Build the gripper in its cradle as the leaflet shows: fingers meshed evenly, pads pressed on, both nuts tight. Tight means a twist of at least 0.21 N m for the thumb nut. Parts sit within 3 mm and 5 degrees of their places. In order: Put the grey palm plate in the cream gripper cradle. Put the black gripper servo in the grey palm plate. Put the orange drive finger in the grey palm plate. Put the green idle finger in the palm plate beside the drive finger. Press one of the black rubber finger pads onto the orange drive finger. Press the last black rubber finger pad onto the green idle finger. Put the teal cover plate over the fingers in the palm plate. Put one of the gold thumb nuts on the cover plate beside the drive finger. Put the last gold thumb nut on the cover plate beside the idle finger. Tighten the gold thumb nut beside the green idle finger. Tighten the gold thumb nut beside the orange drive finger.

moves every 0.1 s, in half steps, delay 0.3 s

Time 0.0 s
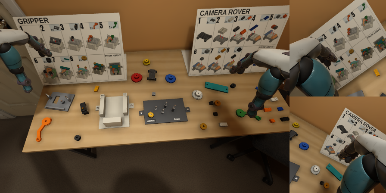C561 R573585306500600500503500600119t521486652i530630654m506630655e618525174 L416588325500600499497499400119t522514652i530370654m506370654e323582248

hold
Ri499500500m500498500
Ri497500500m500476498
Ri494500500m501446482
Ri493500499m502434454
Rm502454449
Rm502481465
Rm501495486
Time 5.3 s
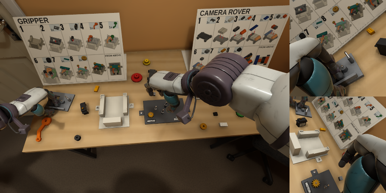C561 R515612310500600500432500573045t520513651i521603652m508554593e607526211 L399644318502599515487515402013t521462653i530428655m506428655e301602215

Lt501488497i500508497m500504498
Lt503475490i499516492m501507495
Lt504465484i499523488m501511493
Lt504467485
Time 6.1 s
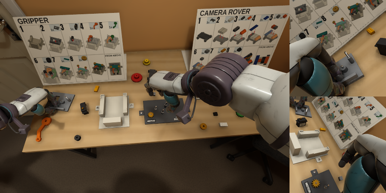C561 R515612310500600500432500573045t520513651i521603652m508554593e607526211 L399644318502599515487515402001t521455652i529435654m506434654e301602215

L506414498e503470516
L520412498500498500500e511476530
L542428495500496500500
L573450494500494500500
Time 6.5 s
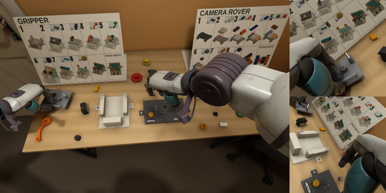C561 R515612310500600500432500573045t520513651i521603652m508554593e607526211 L400634318502599515487515402001t521455652i528435655m507434654e301600216

L602468491500490500500
L622480487500488500500e585510612
L629488485501488502500e599506616
L631490484501490502500e609502613
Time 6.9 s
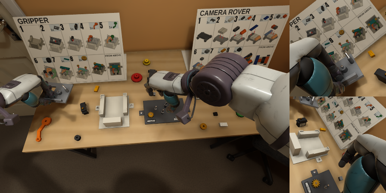C561 R515612310500600500432500573045t520513651i521603652m508554593e607526211 L411620316502599515491515402001t521455652i528435655m507434654e306597226

L632492486500490500500e619504607
L630492487500488500500e630502600
L626496486500488500500e630500587
L605508488501490502500e611502566
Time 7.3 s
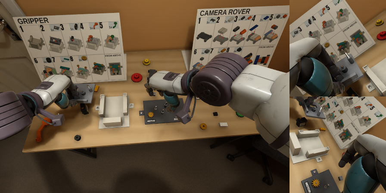C561 R515612310500600500432500573045t520513651i521603652m508554593e607525211 L435618314500599515498515401001t521455652i528435655m507434654e326599250

L581524489500494500500e574492542
L546542494500496500500e536486520
L518552497e509500503
L504550499e494518495
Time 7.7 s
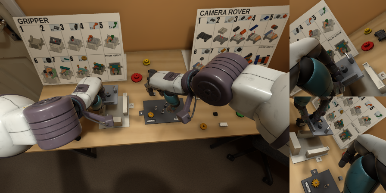C561 R516612310500600500432500573045t520513651i521603652m508554593e607526211 L463618311499599514507515401001t521455652i528435655m507434654e352599268

L500538500e492520494
L500522500
hold
hold
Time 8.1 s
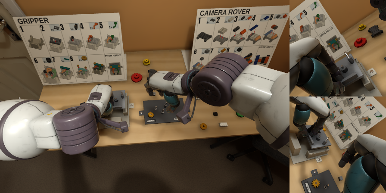C561 R515612310500600500432500573045t520513651i521603652m508554593e607525211 L467628311498599515508515401001t521455652i528435655m507434654e356599271

hold
hold
L500504500
L500506500502500499500
L500508500
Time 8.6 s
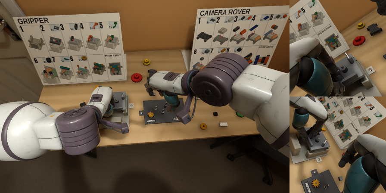C561 R515612310500600500432500573045t520513651i521603652m508554593e607526211 L467630311499599515508515401001t521455652i528435655m507434654e356601270

L497508499502502499500
L499510498
L500508500
L500508500
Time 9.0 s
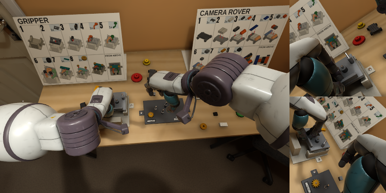C561 R515612310500600500432500573045t520513651i521603652m508554593e607526211 L467632311499599515508515402001t521455652i528435655m507434654e356602270

L500506500
L500506500
L500506500
L500508500
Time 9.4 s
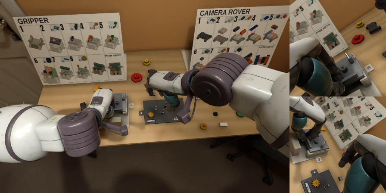C561 R515612310500600500432500573045t520513651i521603652m508554593e607526211 L467634311499599516507516401001t521455652i528435655m507434654e355603269

L500506500
hold
hold
L500504500t502483494i501513495m500506497
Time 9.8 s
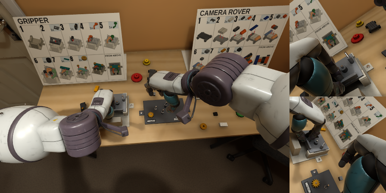C561 R515612310500600500432500573045t520513651i521603652m508554593e607526211 L467635311499599516507516402001t521455652i528435655m507434654e355604269

L500506500t500501500i500501500m500501500
Li499500500m500499500
L500504500i499499500
L500504500500500500500t500500499m500499500
L500502500i500499500m500499500
L499498498t500504500i500495499m500494500
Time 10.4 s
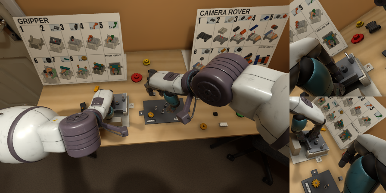C561 R515612310500600500432500573045t520513651i521603652m508554593e607526211 L467635311499599516507516402004t521458653i528433655m507433654e355604269

L500494500t500505501i500489500m500491500
L500482500t500503501i501492499m499493500
L500470500t500500501i501497500m499498500e504478505
L500454500t500498500i501501500e504470507
L500444500t500497500e504468507
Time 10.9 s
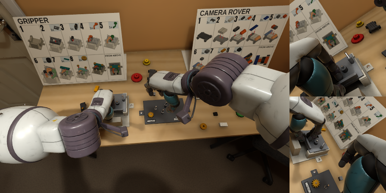C561 R515612310500600500432500573045t520513651i521603652m508554593e607526211 L467634311499599516507516402013t521461653i528428654m507427654e355604269

L500448500e504472507
L500458500e502476506
L500476500
hold
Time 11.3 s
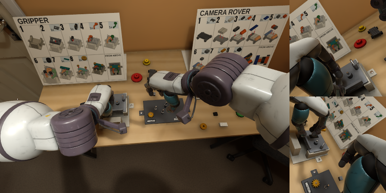C561 R515612310500600500432500573045t520513651i521603652m508554593e607526211 L467625311499599516507516402015t521460653i529425654m506425654e355599270

hold
hold
Lt500502500i500497501
Lt500513502i499484503m500507495
